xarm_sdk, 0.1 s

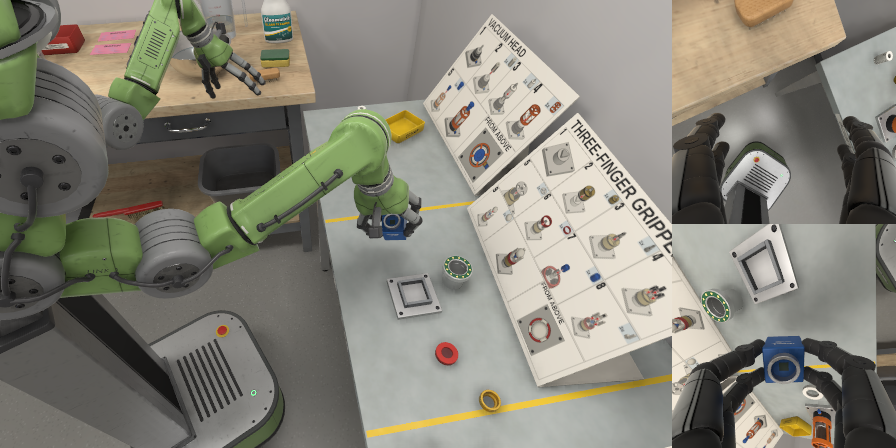R 516 -251 117, 36 -1 -93, -68 68 -27, 38, tips 18 -27 146, 18 27 146, -18 27 146, -18 -27 146. L 457 353 138, 35 -3 -94, 59 -77 25, 126, tips 18 74 147, 18 -74 147, -18 -74 147, -18 74 147. Base. Camera 152 -595 690, 36 54 -76, 83 -56 0
right.set_servo_cartesian([515.9, -251.4, 116.7, -163.6, 13.6, -130.8])
right.set_gripper_position(258)
right.move_thumb(18.4, -27.3, 146.0)
right.move_index(18.4, 27.0, 145.8)
right.move_middle(-18.4, 27.1, 145.8)
right.move_ring(-18.4, -27.2, 146.0)
left.set_servo_cartesian([457.5, 353.3, 138.3, 165.2, -14.5, 41.6])
left.set_gripper_position(850)
left.move_thumb(18.4, 74.0, 146.6)
left.move_index(18.4, -74.1, 146.5)
left.move_middle(-18.4, -74.1, 146.5)
left.move_ring(-18.4, 74.1, 146.5)
base.move(0.0, 0.0, 0.0)

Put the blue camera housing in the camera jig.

right.set_servo_cartesian([505.4, -307.3, 103.6, -167.4, 8.0, -122.9])
right.set_gripper_position(157)
right.move_thumb(18.4, -12.2, 141.3)
right.move_index(18.4, 4.5, 138.9)
right.move_middle(-18.4, 5.5, 138.9)
right.move_ring(-18.4, -4.9, 139.1)
left.set_servo_cartesian([457.7, 353.2, 138.2, 165.2, -14.4, 41.6])
base.move(0.0, -0.1, 0.0)
